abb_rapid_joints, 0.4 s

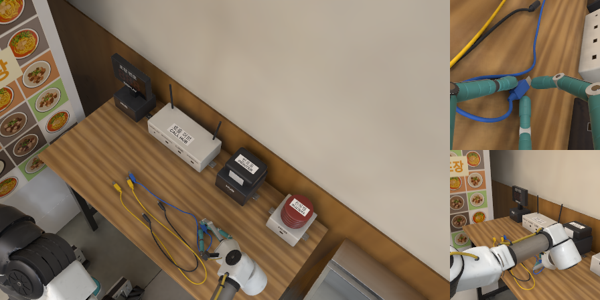R joints -30 58 25 107 111 -64 -12, 423 -393 21, 39 70 -59, 90 -17 40, 20, tips 0 -18 199, 14 8 198, -14 8 198. Torso joints 366. Base. Camera -18 -569 1335, 48 18 -86, 49 -86 10
MoveAbsJ [-29.8,57.9,24.6,107.2,110.7,-63.8,-11.8], vmax, fine, tool0;
g_MoveTo 20.0;
Set_thumb [0.0,-17.6,198.9];
Set_index [13.5,7.9,198.2];
Set_middle [-13.7,8.1,198.1];
Set_torso [366.4];
Set_base [0.0,0.0,0.0];

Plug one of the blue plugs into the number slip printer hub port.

MoveAbsJ [-29.8,58.2,23.6,106.7,110.9,-63.0,-12.3], vmax, fine, tool0;
g_MoveTo 30.3;
Set_thumb [0.0,-21.4,200.0];
Set_index [18.2,11.0,199.7];
Set_middle [-19.1,11.0,199.9];
